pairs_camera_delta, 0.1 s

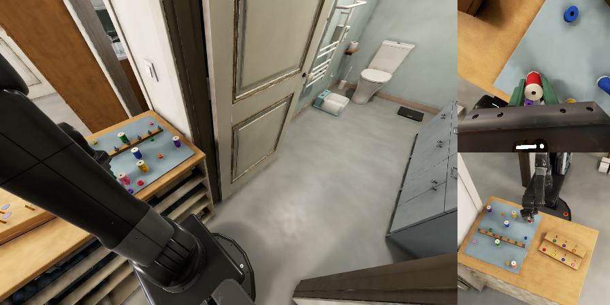R -458 112 602, 1 67 74, 5 -74 67, 29. Base. Head -45 48. Camera 576, 0 -67 -74

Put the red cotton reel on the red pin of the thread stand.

position x=-4 y=-19 z=-21 rotation rx=+0.0 ry=+0.1 rz=-0.1 grip=-10 | base forward=+0 left=+0 turn_left=+0.0
